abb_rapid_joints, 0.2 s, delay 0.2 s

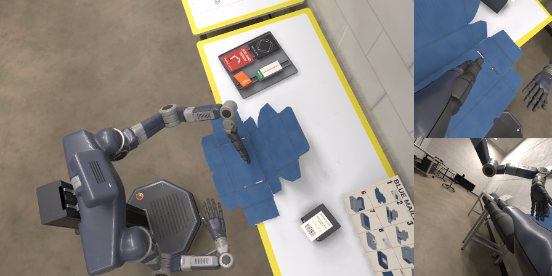R joints 81 18 -64 86 91 -106 -85, 351 -164 743, -4 60 -80, 9 80 60, 29, tips 56 104 74, 26 143 97, 5 153 102, -18 145 98, -40 122 85. L joints 19 70 -49 56 88 -98 25, 527 40 914, -70 -41 -58, -71 49 51, 29, tips 56 -104 74, 27 -143 97, 4 -154 102, -18 -145 97, -40 -123 86. Torso joints 466. Base. Camera 446 -359 2353, 1 34 -94, 94 -32 -10
T_ROB_R: MoveAbsJ [80.7,18.2,-63.6,86.1,90.9,-106.4,-85.2], vmax, fine, tool0;
T_ROB_R: g_MoveTo 29.4;
T_ROB_R: Set_thumb [56.1,104.0,74.1];
T_ROB_R: Set_index [26.4,143.4,96.9];
T_ROB_R: Set_middle [4.6,153.4,102.2];
T_ROB_R: Set_ring [-17.5,145.2,97.6];
T_ROB_R: Set_little [-40.4,122.3,85.1];
T_ROB_L: MoveAbsJ [18.7,70.3,-48.5,56.0,87.7,-98.3,25.4], vmax, fine, tool0;
T_ROB_L: g_MoveTo 29.4;
T_ROB_L: Set_thumb [55.6,-104.1,74.2];
T_ROB_L: Set_index [27.0,-143.3,96.9];
T_ROB_L: Set_middle [4.3,-153.7,101.7];
T_ROB_L: Set_ring [-17.7,-145.4,97.0];
T_ROB_L: Set_little [-40.1,-122.7,85.6];
Set_torso [466.1];
Set_base [0.0,0.0,0.0];

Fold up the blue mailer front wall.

T_ROB_R: MoveAbsJ [80.1,14.7,-64.8,82.0,88.6,-101.1,-92.7], vmax, fine, tool0;
T_ROB_R: g_MoveTo 29.1;
T_ROB_R: Set_thumb [55.9,104.1,74.1];
T_ROB_R: Set_index [26.4,143.5,96.7];
T_ROB_R: Set_middle [4.6,153.5,102.1];
T_ROB_R: Set_ring [-17.4,144.3,97.9];
T_ROB_R: Set_little [-40.5,122.3,85.0];
T_ROB_L: MoveAbsJ [19.1,66.4,-50.3,55.4,86.0,-95.3,22.0], vmax, fine, tool0;
T_ROB_L: g_MoveTo 29.6;
T_ROB_L: Set_thumb [55.5,-104.1,74.2];
T_ROB_L: Set_index [27.1,-143.4,96.8];
T_ROB_L: Set_middle [4.5,-153.9,100.9];
T_ROB_L: Set_ring [-17.4,-144.7,98.0];
T_ROB_L: Set_little [-40.1,-123.2,85.1];
Set_base [0.1,0.1,0.0];
